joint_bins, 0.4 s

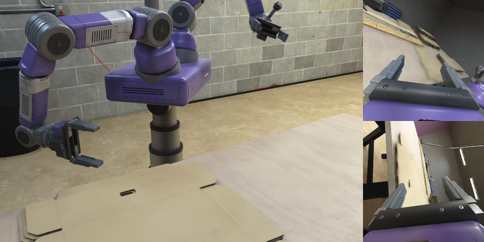R joints 118 66 -12 94 69 109 -94, -17 -481 896, 99 -11 -4, 4 -1 100, 94. L joints 10 26 -11 132 81 74 39, 392 64 1139, 28 -96 -7, -88 -29 37, 94. Torso joints 300. Camera 455 -1180 1267, -29 89 -35, 95 30 -2

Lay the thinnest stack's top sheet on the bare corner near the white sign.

135 134 136 126 129 128 125 255 128 128 128 128 128 128 128 255 128
